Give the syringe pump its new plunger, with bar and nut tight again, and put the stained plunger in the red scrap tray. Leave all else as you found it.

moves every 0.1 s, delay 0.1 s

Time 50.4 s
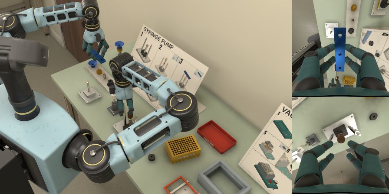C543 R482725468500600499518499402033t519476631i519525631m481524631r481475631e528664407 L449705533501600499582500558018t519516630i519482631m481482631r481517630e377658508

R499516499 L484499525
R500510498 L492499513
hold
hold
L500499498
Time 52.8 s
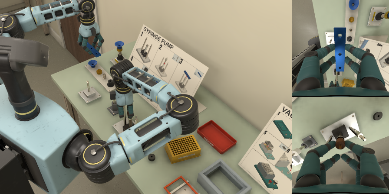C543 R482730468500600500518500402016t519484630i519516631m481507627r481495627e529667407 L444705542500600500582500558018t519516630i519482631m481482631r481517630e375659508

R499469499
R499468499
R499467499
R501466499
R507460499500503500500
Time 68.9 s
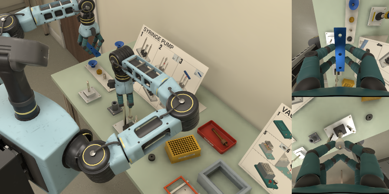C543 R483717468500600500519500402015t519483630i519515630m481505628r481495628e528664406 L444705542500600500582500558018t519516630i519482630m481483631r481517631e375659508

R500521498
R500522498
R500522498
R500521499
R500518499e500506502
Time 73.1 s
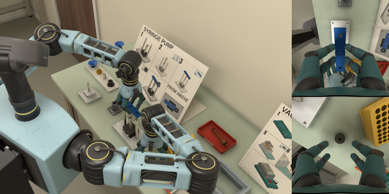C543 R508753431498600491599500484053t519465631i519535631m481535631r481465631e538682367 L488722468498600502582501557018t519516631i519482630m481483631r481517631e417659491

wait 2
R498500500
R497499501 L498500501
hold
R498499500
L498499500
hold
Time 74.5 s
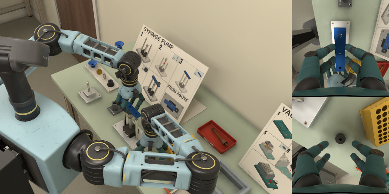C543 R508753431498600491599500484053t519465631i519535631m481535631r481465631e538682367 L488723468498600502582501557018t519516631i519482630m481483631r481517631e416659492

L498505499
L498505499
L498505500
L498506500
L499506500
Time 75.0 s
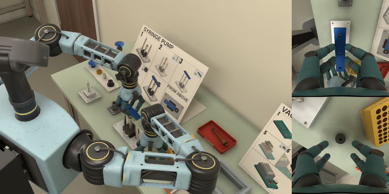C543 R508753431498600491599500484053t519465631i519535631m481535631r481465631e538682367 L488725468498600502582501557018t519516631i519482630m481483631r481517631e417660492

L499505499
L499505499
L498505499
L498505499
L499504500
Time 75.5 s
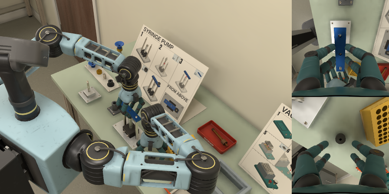C543 R508753431498600491599500484053t519465631i519535631m481535631r481465631e538682367 L488728468498600501582501557018t519516631i519482630m481483631r481517631e417661492

L499502500
hold
hold
R499506500t500512501i500488500m500488500r500512500 Lt500492497i500513495m500514495r500488496
R499512500 L499499500t500499500i500499500m500499500r500499500
R499517500t500512500i500488500m500488500r500512500 L499494500t500502500i500498500m500498500r500502500
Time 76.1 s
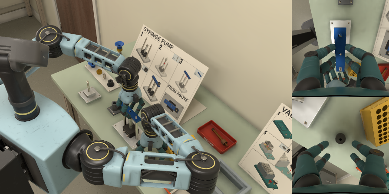C543 R508754431498600491599500484043t519471631i519530631m481530631r481470631e538682367 L488729468498600501582501557019t519517631i519482630m481483631r481517631e417662492

R499516500500500499500i500494500m500494500r500506500 L498486500t500504500i500496500m500496500r500504500
R499511499t500506498i500492498m500491498r500509498 L497473500t500511500i500490500m500491500r500511500
R498505499t500505500i500496500m500495500r500505500 L495462502t500515500i500486500m500486500r500515500
Rt500501500i500498500m500496500r500505500 L489457511t500511500i500490500m500489500r500511500
R498500500500500500500t500505499i500491498m500492498r500507498 L481458523
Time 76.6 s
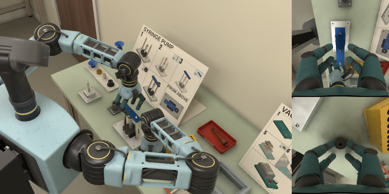C543 R508760431499600491599500484024t519480630i519521631m481518631r481481631e538684369 L487721468498600502582501557039t519527631i519472631m481473631r481527631e416658492

Rt500511496i500480493m500484493r500516493 L470468539
Rt500516493i500474488m500478489r500522489 L460478551
Rr500517492 L454485559
R498499500t500517493i500474488m500488494r500512494 L452488561
R499494499500496500500t500517494 L452489562
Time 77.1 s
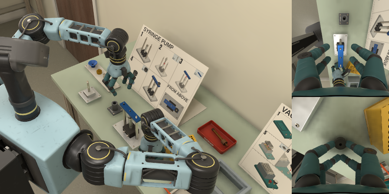C543 R508760431499600491599500484020t519482630i519519631m481506626r481494626e538684369 L474707487499600501582500557049t519533631i519467631m481467631r481533631e396654502

R499488499500491500500 L453489560
R499476499500483500500 L456490556
R498465499500474500500 L461491550
R499455500500467500500 L470493538e478501503
R499448500500461500500e500481498 L479495526e486499501
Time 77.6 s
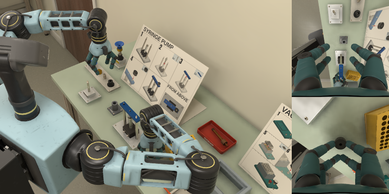C543 R508751431501600492600500506020t519482630i519519631m481506626r481494626e538681367 L456703512499600501582500557049t519533631i519467631m481467631r481533631e379655507

R499443500499457500500 L488497513
R499440499499454500500
R498441501499453500500t500516494i500475489m500489495r500511495
R497443504499453500500
R494451512499453500500
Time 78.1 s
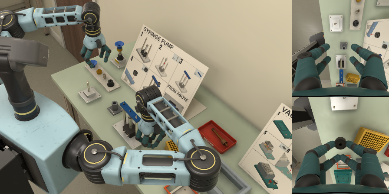C543 R507727432506600494576500566020t519482630i519519631m481506626r481494626e537673366 L452702517498600502582501557049t519533631i519467631m481467631r481533631e377655507

R492460521499452500500e499482526 L499500500
R488471532499452500500t500514495i500477490m500491495r500509495
R485481542499452500500i500477491m500491496r500508496
R481490549500453500500i500478491m500492496
R480497553500454500500t500513495
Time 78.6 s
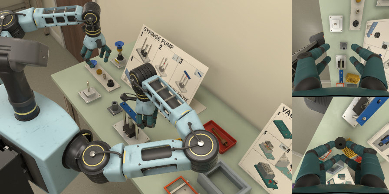C543 R504712444509600498514501599021t519482630i519519631m481506627r481494627e537667382 L452702517498600502582501557049t519533631i519467631m481467631r481533631e377655507

R482508547501461500500i500478491m500493496r500507496
R486517537501469500500t500513496i500479492r500507497
R491520522501481500500
R495518510
R498512502e500501501
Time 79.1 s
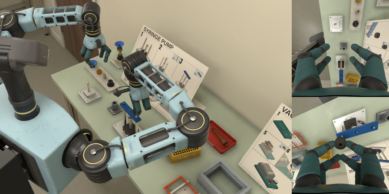C543 R498717461509600501466502594021t519482631i519519631m481506627r481494627e534669396 L452702517498600502582501557049t519533631i519467631m481467631r481533631e377655507

Rt500512496i500480492m500494497r500506497e500501500
R500501499501500500500t500511496i500481493m500495498r500505498
Ri500482493m500496498r500504498
R500500499t500510497
Ri500483494m500497499r500503499
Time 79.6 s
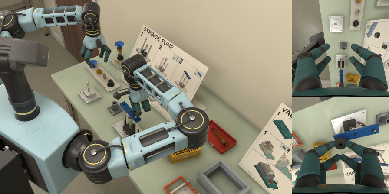C543 R498719461508600502465501594021t519482631i519519631m481506627r481494627e534669395 L452702517498600502582501557049t519533631i519467631m481467631r481533631e377655507

hold
R500500498 L500499498
Rt500509497i500484495m500497499r500503499
Rm500498499r500502499 L500499498
Ri500485495
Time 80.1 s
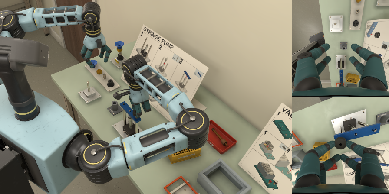C543 R498720461508600503465500594021t519482631i519519631m481507627r481493627e534669395 L452702517498600502582501557049t519533631i519467631m481467631r481533631e377655507

Rt500508497m500499499r500501499
Ri500486495
hold
R500500499t500510497i500483494m500496499r500503499
R500502498t500512496i500480492m500494497r500506497
R499503498i500479492m500493497r500507497
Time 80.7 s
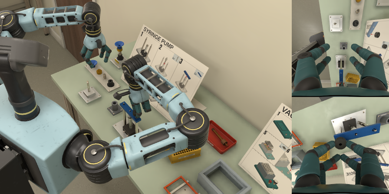C543 R498720461508600503465500594021t519482631i519519631m481507627r481493627e534669395 L452702517498600502582501557049t519533631i519467631m481467631r481533631e377655507

R499504498i500480492r500506497
R499504499i500481492m500495497
R499505499
R499505499t500511497i500482493m500496498r500504498
R499504499
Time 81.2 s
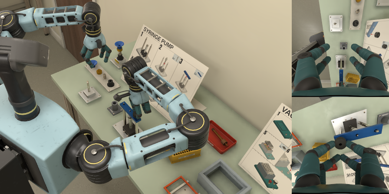C543 R498722461508600503465500594021t519482631i519519631m481506627r481494627e534670395 L452702517498600502582501557049t519533631i519467631m481467631r481533631e377655507

R500503499
hold
Rt500510497i500483494m500497499r500503499
Ri500484494r500502499 L500500499
Rt500509497i500485494m500498499
R500501499501500500500i500485495r500501499
Ri500486495m500499499
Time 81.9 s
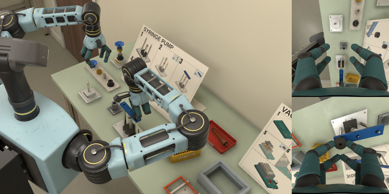C543 R498722461508600503465500594021t519481631i519519631m481507627r481493627e535670395 L452702517498600502582501557049t519533631i519467631m481467631r481533631e377655507

Ri500485495m500498499
R500501499500500500500t500510497i500484494m500497499r500503499
R500501499500505500500t500511496i500482493m500495498r500505498
R500501498500513500500
R500501495500527500500
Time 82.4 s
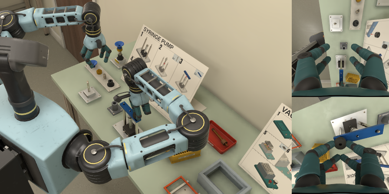C543 R498723461508600503470500595021t519481631i519519631m481506627r481493627e535670394 L452702517498600502582501557049t519533631i519467631m481467631r481533631e377655507

R500501493500544500500e499495501
R499501491500558500500i500482493m500495498r500505498
R497501490500567500500t500512496i500481493r500506498
R495500490500571500500m500494497r500506497
R493500491500573500500
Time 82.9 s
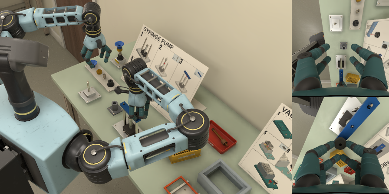C543 R498723457507600496549500587021t518481631i519519631m481506627r481494627e534669394 L452702517498600502582501557049t519533631i519467631m481467631r481533631e377655507

R492501492499574500500
R490501494499574500500e499495501
R489501496499573500500
R489500499500573500500
R489500501500573500500
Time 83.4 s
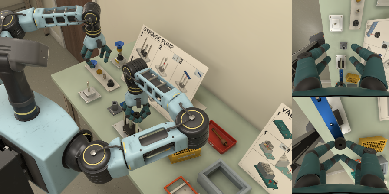C543 R494723455499600491600500497021t518482631i519519631m481506627r481494627e534668395 L452702517498600502582501557049t519533631i519467631m481467631r481533631e377655507

R490501503500573500500
R491501505500573500500
R492501507500573500500e499494500
R494501509500573500500
R496501510500573500500
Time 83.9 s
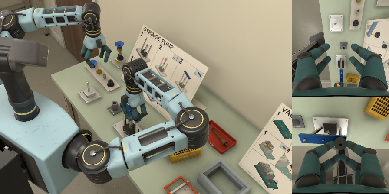C543 R490723457492600496544500410021t518482631i519519631m481506627r481494627e534666394 L452702517498600502582501557049t519533631i519467631m481467631r481533631e377655507

R499501510500573501500
R501501510500573501500t500511496m500495498r500505498
R503501509500573501500e498492499
R505501509500573500500
R507501507500573500500
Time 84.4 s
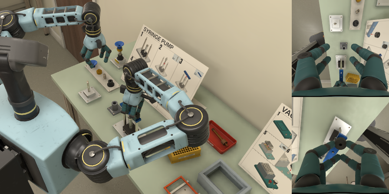C543 R490723462492600504450500414021t518482630i519519631m481506627r481494627e534664394 L452702517498600502582501557049t519533631i519467631m481467631r481533631e377655507

R509500505500573500500
R510500503500573500500
R510501501500573500500e497490500
R510501499500573499500
R510500497500573499500i499482493m500496498r500504498
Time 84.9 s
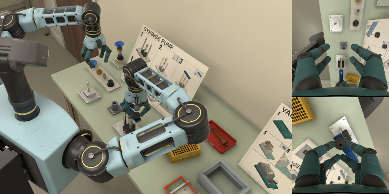C543 R494723464501600508401500515021t518482630i519519631m481506627r481494627e533660393 L452702517498600502582501557049t519533631i519467631m481467631r481533631e377655507

R508500496500560499500
R505501497501537500500
hold
R500500499
Ri499481493m500495498r500505498
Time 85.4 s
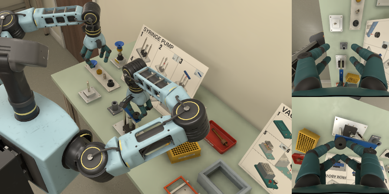C543 R497723463505600507423500564021t518482630i519519631m481506627r481494627e532658393 L452702517498600502582501557049t519533631i519467631m481467631r481533631e377655507

hold
R499501500500496500500t500506499i499490497m500497499r500503499
R499501500500491499500t500501500i500501500m500500499r500500499
R497501501500476499500t500498500i500502500m500502500r500498500
R494501503500457499500t500496500i500504500m500504500r500496500
R491500503500440500500t500493500i500506500m500512502r500489502
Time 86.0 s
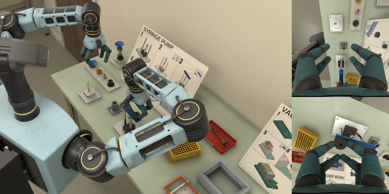C543 R496723463505600507414500551025t518480631i519522631m481508627r481492627e532659394 L452702517498600502582501557049t519533631i519467631m481467631r481533631e377655507

R489499501500430500500t500493500i500506500m500513503r500487503e501505502
R489499498500427500500t500498500i500502500m500512503r500488503
R489500496500426500500m500508502r500491502
R490500494500426500500m500505501
R491499493500426500500i500499500m500503501
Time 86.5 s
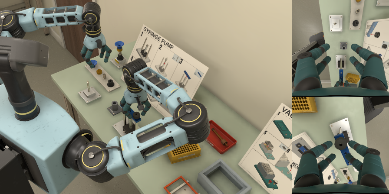C543 R492723463496600507412500452035t518475631i519526631m481522630r481478630e533662394 L452702517498600502582501557049t519533631i519467631m481467631r481533631e377655507

R493499491500426500500
R495500489499426500500m500502500e501507502
R497500488500426500500m500501500e500504502
R499500488499426500500
R502499488500426501500
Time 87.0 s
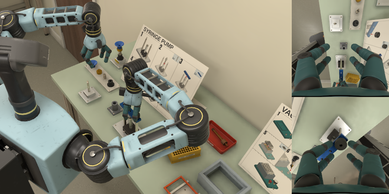C543 R489723459492600500503500400034t518475631i519526631m481525631r481476631e534665394 L452702517498600502582501557049t519533631i519467631m481467631r481533631e377655507

R504499489500426501500r500499500
R507500491500426500500
R508500493500425500500
R509500495499425500500e499502504
R510500497499426500500e499500503
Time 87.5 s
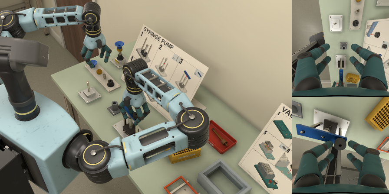C543 R492723455496600492591500459034t518475631i519526631m481525631r481475631e534668395 L452702517498600502582501557049t519533631i519467631m481467631r481533631e377655507

R510499499500426500500
R510499501500426500500
R509499504500426500500
R508500506500426500500
R506500507500426500500e500501500
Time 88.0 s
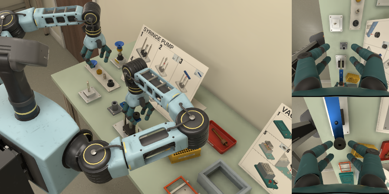C543 R497723456506600493578500563034t518475631i519526631m481525631r481475631e534669395 L452702517498600502582501557049t519533631i519467631m481467631r481533631e377655507

R504500509500426500500
R502499510500426500500
R499499510500426500500
R498499508500439500500
R498500504500462500500
